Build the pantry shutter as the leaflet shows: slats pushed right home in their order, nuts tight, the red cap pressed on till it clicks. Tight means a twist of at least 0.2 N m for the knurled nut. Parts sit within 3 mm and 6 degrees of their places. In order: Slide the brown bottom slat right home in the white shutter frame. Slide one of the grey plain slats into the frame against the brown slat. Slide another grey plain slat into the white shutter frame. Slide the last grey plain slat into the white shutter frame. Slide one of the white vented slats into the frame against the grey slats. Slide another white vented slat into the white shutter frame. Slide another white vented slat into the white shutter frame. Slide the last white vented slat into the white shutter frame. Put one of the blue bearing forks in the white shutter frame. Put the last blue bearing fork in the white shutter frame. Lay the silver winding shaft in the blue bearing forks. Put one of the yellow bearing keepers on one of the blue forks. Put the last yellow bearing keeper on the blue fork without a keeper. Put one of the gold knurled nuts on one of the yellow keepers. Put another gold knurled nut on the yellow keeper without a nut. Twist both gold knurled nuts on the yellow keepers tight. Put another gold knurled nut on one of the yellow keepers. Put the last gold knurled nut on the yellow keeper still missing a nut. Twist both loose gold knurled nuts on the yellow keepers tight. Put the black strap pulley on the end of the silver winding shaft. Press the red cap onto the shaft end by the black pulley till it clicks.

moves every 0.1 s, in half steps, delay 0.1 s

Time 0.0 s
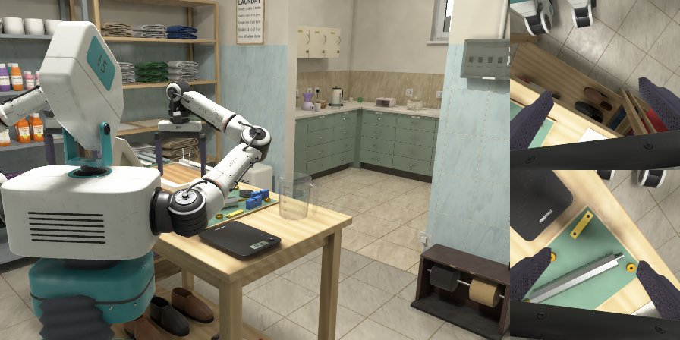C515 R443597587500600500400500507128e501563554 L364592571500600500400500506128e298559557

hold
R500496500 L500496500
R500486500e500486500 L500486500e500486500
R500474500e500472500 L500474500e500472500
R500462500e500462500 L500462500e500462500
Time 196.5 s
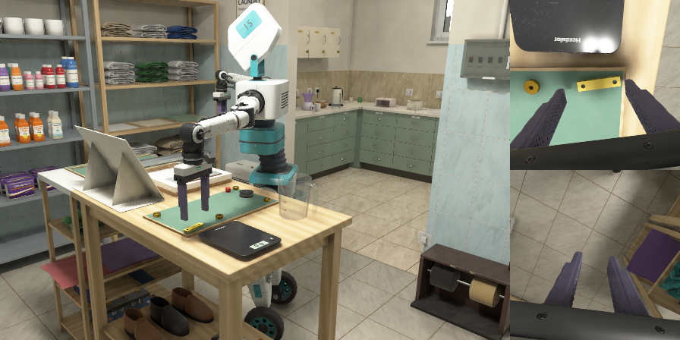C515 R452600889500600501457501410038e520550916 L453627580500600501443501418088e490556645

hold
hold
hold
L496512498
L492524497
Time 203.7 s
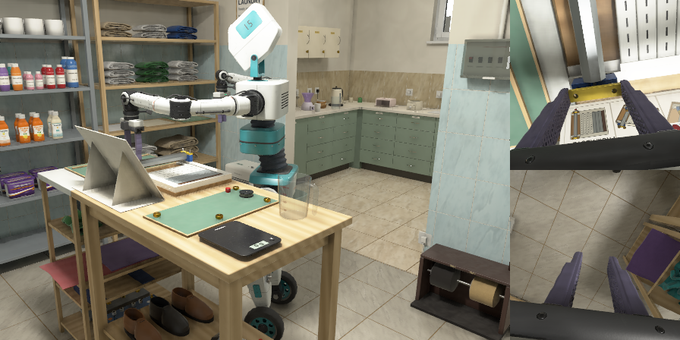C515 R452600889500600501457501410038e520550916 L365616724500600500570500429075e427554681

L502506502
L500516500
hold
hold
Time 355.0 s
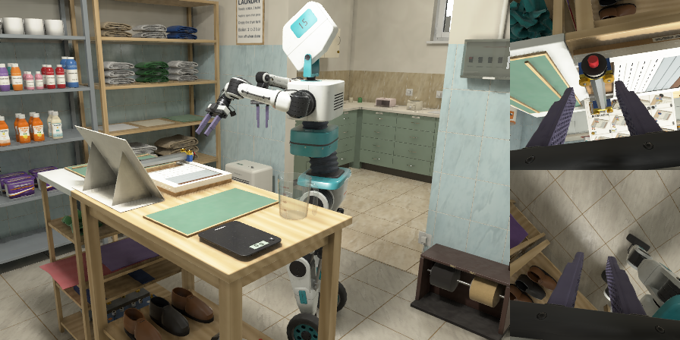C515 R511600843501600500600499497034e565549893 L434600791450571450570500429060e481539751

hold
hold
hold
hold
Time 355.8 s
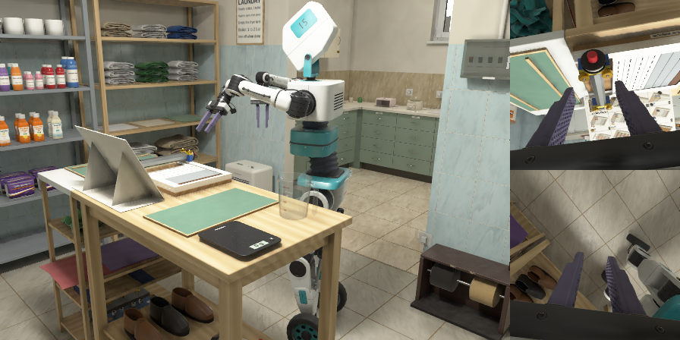C515 R511600843501600500600499497034e565549893 L434597791450571450570500429060e482537752

hold
hold
hold
hold
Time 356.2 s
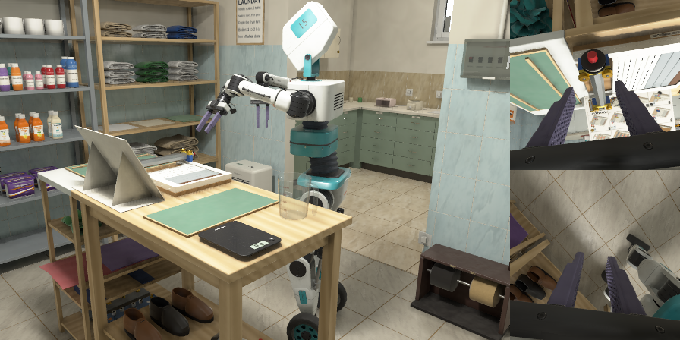C515 R511600843501600500600499497034e565549893 L434597791450571450570500429060e482537752

done
